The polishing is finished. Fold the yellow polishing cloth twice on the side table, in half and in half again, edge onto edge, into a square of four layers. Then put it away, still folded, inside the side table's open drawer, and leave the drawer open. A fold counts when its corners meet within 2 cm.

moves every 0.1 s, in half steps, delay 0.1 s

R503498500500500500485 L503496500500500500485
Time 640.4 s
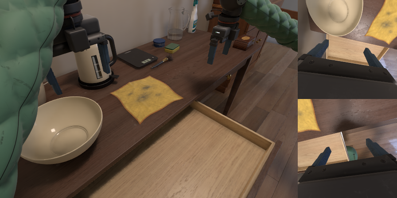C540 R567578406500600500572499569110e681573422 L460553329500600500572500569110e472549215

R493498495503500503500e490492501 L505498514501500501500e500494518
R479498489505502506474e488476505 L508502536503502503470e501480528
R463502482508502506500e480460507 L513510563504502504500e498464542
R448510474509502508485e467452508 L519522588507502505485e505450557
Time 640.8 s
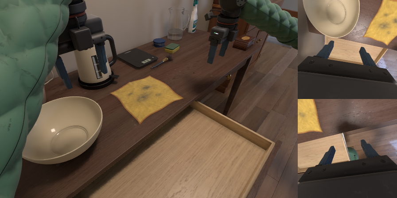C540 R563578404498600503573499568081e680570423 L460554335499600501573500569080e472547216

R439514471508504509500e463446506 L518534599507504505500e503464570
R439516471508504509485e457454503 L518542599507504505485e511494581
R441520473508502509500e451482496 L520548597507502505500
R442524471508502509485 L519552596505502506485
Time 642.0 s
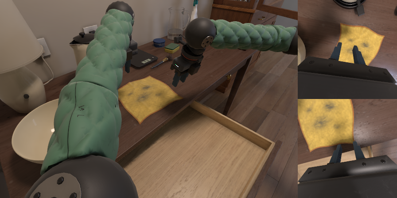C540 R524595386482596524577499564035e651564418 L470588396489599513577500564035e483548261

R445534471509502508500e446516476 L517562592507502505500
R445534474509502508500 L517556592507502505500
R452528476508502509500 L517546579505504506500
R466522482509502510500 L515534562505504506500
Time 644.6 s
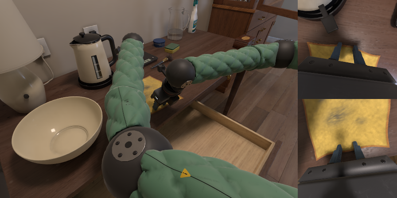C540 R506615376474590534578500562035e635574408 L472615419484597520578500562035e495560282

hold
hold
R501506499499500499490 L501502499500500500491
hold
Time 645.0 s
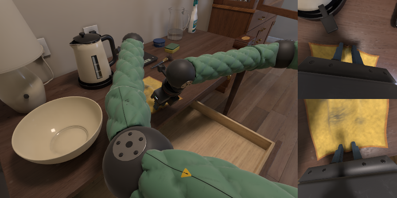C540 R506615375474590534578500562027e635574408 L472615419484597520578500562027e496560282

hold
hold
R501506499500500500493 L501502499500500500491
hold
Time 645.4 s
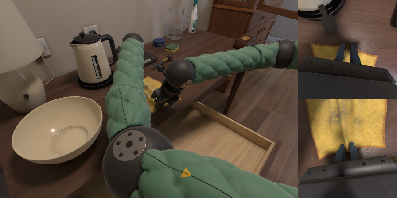C540 R506615375474591533578500562017e635574408 L472615419484597520578500562018e496560282

R501506499500500500497
hold
L501502499500500500495
hold
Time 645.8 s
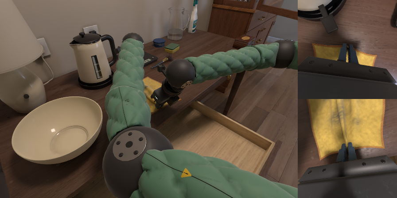C540 R506615375474590534578500562008e635574408 L472615419484597520578500562008e496560282

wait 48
R501500499 L501496499
R501484499 L501480499
R501460499e494482502 L501456499
R502428496e487466504 L501426499
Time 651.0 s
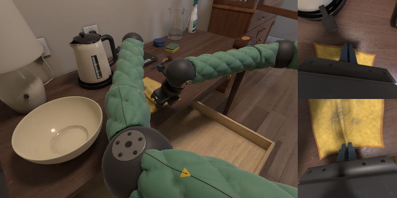C540 R506614376474590534578499562008e635574408 L472615419484597520578500562003e495560282

R500408494e483460502 L500406494
R498402491e477460499 L496400493
R493406493e475462496 L495408491
R493430493e475472493 L495430494
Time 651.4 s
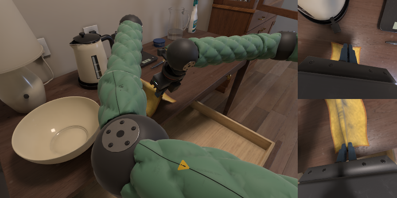C540 R505597375474590534578500562008e632564410 L471597419484597520578500562003e493551281

R495452494e481482493 L496452496
R499474499 L499474499
hold
hold
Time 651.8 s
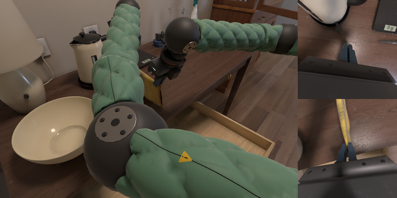C540 R504586374474590534578500562008e630559409 L470586418484597520578500562003e493546281

hold
hold
hold
R501498499
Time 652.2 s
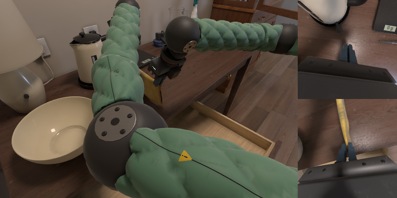C540 R504586374474590534578500562008e630559409 L470586418484597520578500562003e493546281

hold
hold
hold
hold
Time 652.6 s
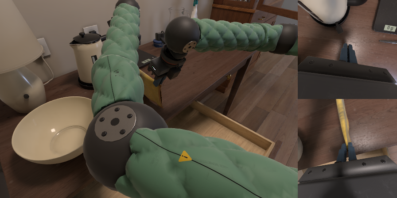C540 R504586374474590534578500562008e630559409 L470586418484597520578500562003e493546281

hold
hold
hold
hold
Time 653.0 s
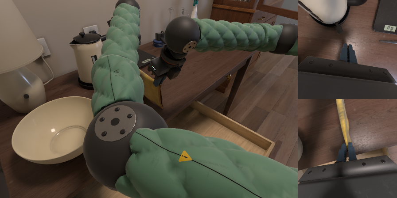C540 R504586374474590534578500562008e630559409 L470586418484597520578500562003e493546281

hold
hold
R504498499 L504498499
R511506506 L511504503
R522514515 L522512513
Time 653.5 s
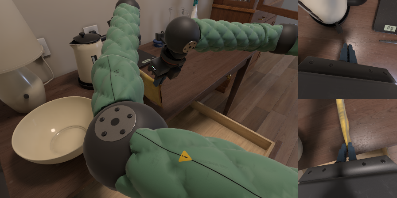C540 R504586374474590534578500562008e630559409 L470586418484597520578500562003e493546281

R538526528 L537524526
R548534535 L548534535
R553546541e558528520 L554546540
R557554540e563530519 L554554540
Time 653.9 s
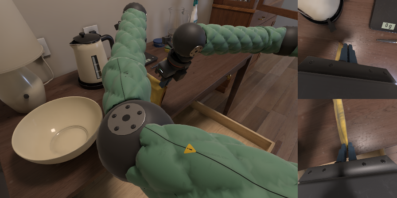C540 R511592380474590534578500562008e638563413 L477592423484597520578500562003e496549286

R557560540e563534516 L557560540
R552560537e559536512 L553558538
R548554535e555530510 L549554534
R544544531 L545546529
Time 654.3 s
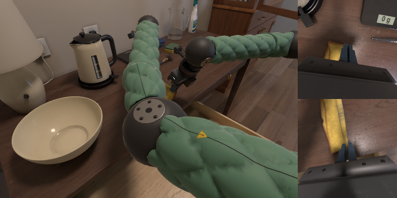C540 R523605389474590534578500562008e653568417 L488605432484597520578500562003e504555294

R537536526 L535534525
R527524519 L527522519
R516512509 L516512509
R508504503500500500508 L511506503500500500514
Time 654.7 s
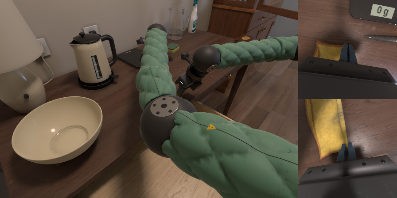C540 R530613395474590534578500562008e663572419 L496613438484597520578500562003e510559300

R508500503 L508498503500500500513
R511498506 L510498505
R508496506 L508496503
hold
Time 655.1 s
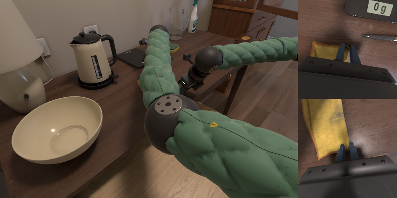C540 R533614396474590533578500562016e666572420 L498614440484597520578500562016e511560302

L500496497
hold
hold
hold
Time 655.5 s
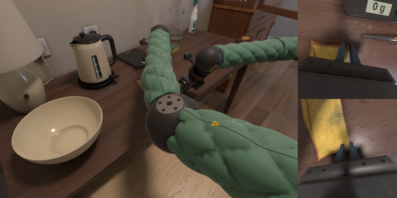C540 R533614397474590533578500562016e666572420 L499614440484597520578500562016e512560302

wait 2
R499498496
hold
L500496494
R500496497
L500496497
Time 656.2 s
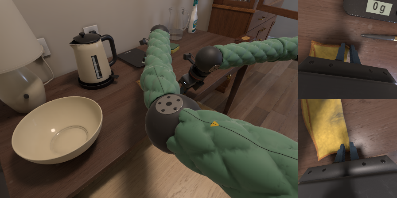C540 R533614397474590533578500562016e666572420 L499614440484597520578501562016e512560302

R501496499500500500512 L501494499500500500512
R504494502 L506492500e519496518
R508490503500500500518 L508488503501500499518
R507474502 L508474503
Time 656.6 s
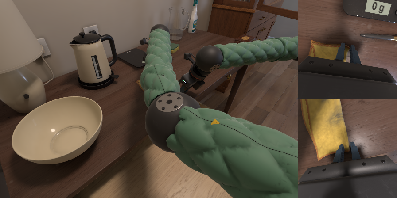C540 R533614397474591533578500562032e666572420 L499614441484597520578500562028e512559302

R503462500501498499506 L503460497500500500500
R497466500500486494500 L494452484
R492480500499472490500e496482504 L485452468
R489484502499468490500e493478504 L476446449
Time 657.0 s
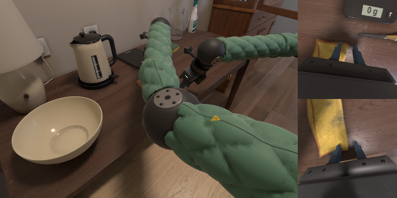C540 R534608398474591531573498568040e667569421 L499606439484597520578500562034e510556301

R484482503499466490500 L466438431
R481482503499464490500 L461436420e450484440
R480482505499466490500 L461444417e452484441
R480484507498466489500 L457448413
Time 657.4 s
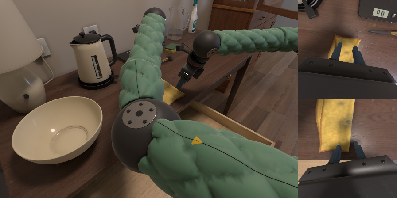C540 R530605399474593524553493584040e665564422 L492594425484596521578500562034e499552289

R478488506498466489500 L457456410
R477488507499466490500 L453462405
R477488507499466490500 L452468404e460498428
R477490507499466490500 L452472404e463496426
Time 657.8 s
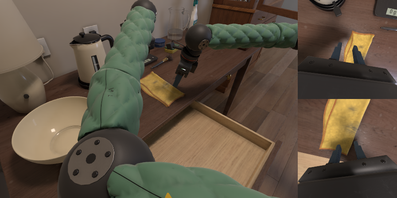C540 R525603401476596516529491595040e661561422 L482585406484596521578500562034e487549271

R477492507499466490500 L453476405e468500424
R478494509499464490500 L453480402e470504425
R480496507499466490500 L455484404e474506426
R477496507499466490500 L452484404e476504419
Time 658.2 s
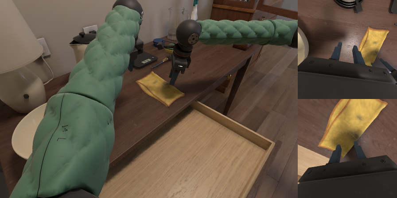C540 R520602403481598510502491600040e656558420 L472581385484597520578500562034e479548251

R477498507499466490500 L456486408
R478500509499466490500 L465490424
R480500510499466490500 L475494445
R480500510499466490500 L489496472
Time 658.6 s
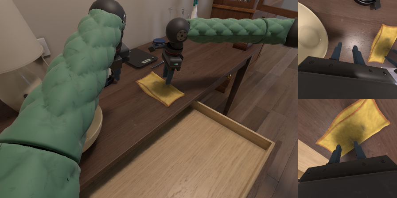C540 R515602405487599505476492597040e649556418 L463579367484597521578500562034e474548232

R478502509499466490500e451488482
R481504509499466490500e447490480
R483504507499466490500
R487506506501466489500 L501496499
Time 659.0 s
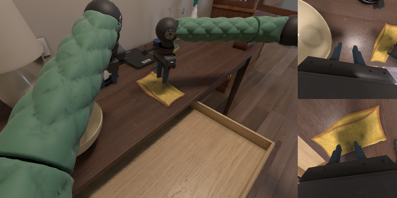C540 R510604407494600501451496587040e641553416 L462579365484597520578500562034e473548229

R490502504499468490500
R496498501500480494500
hold
hold
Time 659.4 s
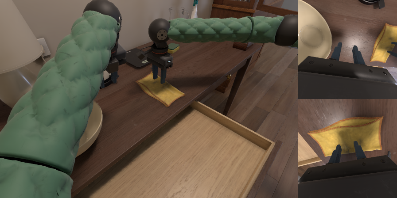C540 R507605408500600501436500577040e635552413 L462579365484597520578500562034e473548229

R503498500
hold
hold
R503498500 L504496502
R504498502
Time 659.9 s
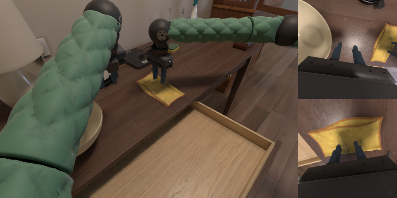C540 R507605408500600501436500577040e635552413 L462579365484597520578500562034e473548229

L504496502
hold
hold
hold
R503526500500502500500
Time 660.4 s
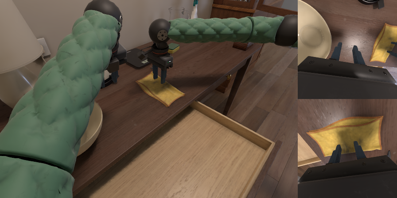C540 R508605408500600501436500577040e635552413 L462579365484597520578500562034e474548229

R503552500
R503552500500502500500 L503498500
R503530500
R503514500
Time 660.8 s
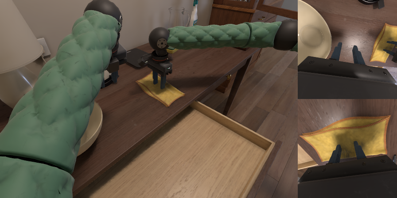C540 R508614408500600501437500578040e635557412 L462579365484597520578500562034e474548229

R503506500
hold
R503500500500500500490
hold
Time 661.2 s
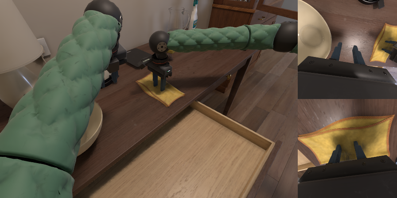C540 R508616408500600501437499578040e635558412 L462579365484597520578500562034e474548229

hold
hold
hold
hold
R504500499499500501490
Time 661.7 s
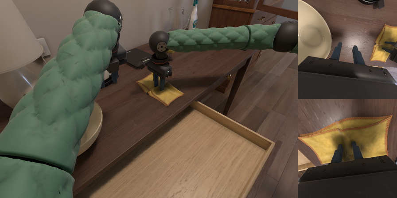C540 R508616408500600501437500578030e635558412 L462579365484597520578500562034e474548229

hold
hold
hold
R501500499500500500490
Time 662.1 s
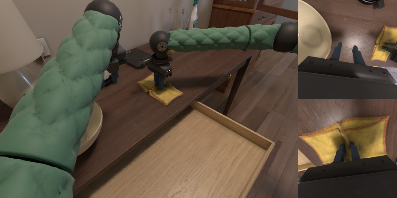C540 R508616408500600500437500578020e635558412 L462579365484597520578500562034e474548229

hold
hold
hold
R503502500500500500495
R503502500500500500495
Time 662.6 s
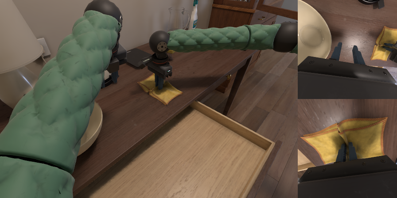C540 R508616408500600500437500578010e635558412 L462579365484597520578500562034e474548229

hold
hold
hold
R503500500500500500490
hold
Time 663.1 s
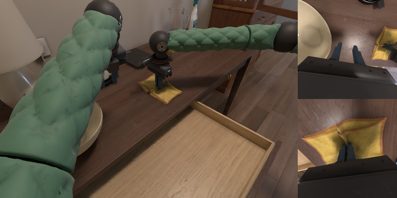C540 R508616408500600501437500578005e635558412 L462579365484597520578500562034e474548229

hold
R503490500e486496494
R504472499500498500500
R501444499500494500500
